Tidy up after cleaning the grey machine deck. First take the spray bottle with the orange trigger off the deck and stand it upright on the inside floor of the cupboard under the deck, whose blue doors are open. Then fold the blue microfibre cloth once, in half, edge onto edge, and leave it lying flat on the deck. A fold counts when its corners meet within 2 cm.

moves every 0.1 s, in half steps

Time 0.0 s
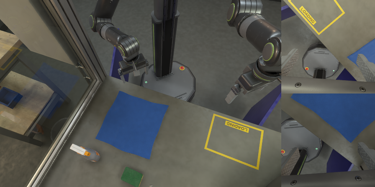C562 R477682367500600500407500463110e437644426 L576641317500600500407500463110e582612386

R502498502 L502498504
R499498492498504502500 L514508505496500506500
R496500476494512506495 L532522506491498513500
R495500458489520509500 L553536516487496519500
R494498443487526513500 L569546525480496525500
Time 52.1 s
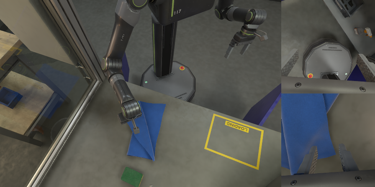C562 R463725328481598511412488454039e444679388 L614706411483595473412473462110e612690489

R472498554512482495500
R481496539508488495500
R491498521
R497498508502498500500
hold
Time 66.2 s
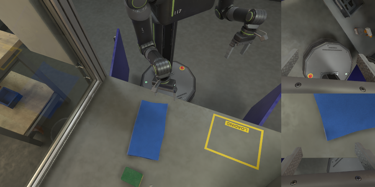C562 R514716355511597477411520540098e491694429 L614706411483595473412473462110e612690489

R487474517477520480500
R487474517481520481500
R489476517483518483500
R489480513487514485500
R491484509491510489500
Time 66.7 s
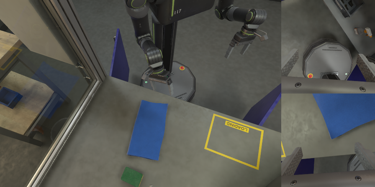C562 R511709359520589459423540549099e486692445 L614706411483595473412473462110e612690488

hold
R498498502498502498500
hold
hold
R500510476500494504492
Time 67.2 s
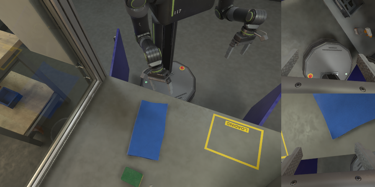C562 R511709359521588458424542549099e486691447 L614706411483595473412473462110e612690488

R502522446501488510480
R499530420503486514500
R496530404505484516474
R493528399507486517500
R491526397509488515487
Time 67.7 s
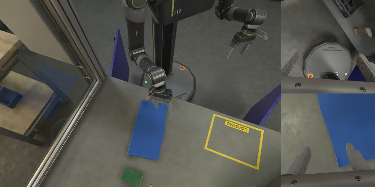C562 R511717334514593465413528540059e476695419 L614706411483595473412473462110e612690488

R489524399511488515500
R487520399511488513488
R485518399513488513500
R483514397513490513500
R481510398513490511500
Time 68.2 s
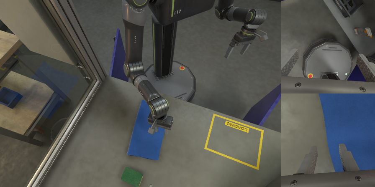C562 R507723305505597478406512533040e474687385 L614706411483595473412473462110e612690489

R479506400515490509500
R478502402514492507500
R478498410512494507500
R481496431510494505500
R485494451508496503500
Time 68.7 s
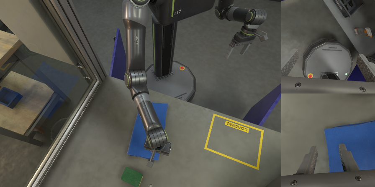C562 R501724282500600491404503527040e479671358 L614706411483595473412473462110e611690489

R491496477
hold
hold
hold
hold
hold
